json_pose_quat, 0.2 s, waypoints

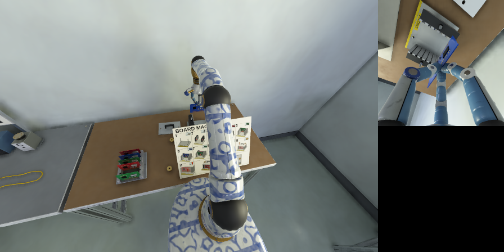R 654 -89 1058, -2 -5 -100, 100 -7 -2, 0, tips 0 -8 146, 5 4 146, -5 4 146. Base. Camera 16 132 1595, 64 -16 -75, -24 -97 0
{"arm": {"position": [0.654, -0.089, 1.058], "rotation": [0.009, 0.731, 0.682, -0.025], "gripper": 0.000, "thumb": [0.000, -0.008, 0.146], "index": [0.005, 0.004, 0.146], "middle": [-0.005, 0.004, 0.146]}, "base": [0.000, 0.000, 0.000]}

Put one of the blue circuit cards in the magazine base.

{"arm": {"position": [0.663, -0.105, 1.050], "rotation": [0.017, 0.732, 0.680, -0.025], "gripper": 0.009, "thumb": [0.000, 0.008, 0.137], "index": [-0.012, -0.007, 0.132], "middle": [0.014, -0.007, 0.132]}}
